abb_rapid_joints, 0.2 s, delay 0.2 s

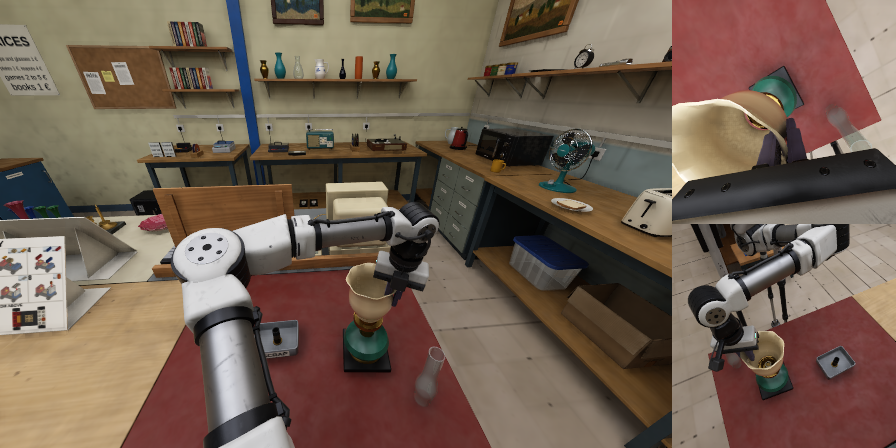R joints -29 108 86 108 -103 -93 -56, 669 -192 1047, 7 10 -99, -39 -91 -12, 9. Torso joints 679. Base. Camera 260 -10 1497, 87 -10 -49, -11 -99 0
MoveAbsJ [-29.0,107.7,86.1,108.4,-103.2,-92.8,-56.5], vmax, fine, tool0;
g_MoveTo 8.8;
Set_torso [678.7];
Set_base [0.0,0.0,0.0];

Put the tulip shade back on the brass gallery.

MoveAbsJ [-28.8,107.0,86.9,108.7,-102.1,-92.4,-56.8], vmax, fine, tool0;
g_MoveTo 6.0;
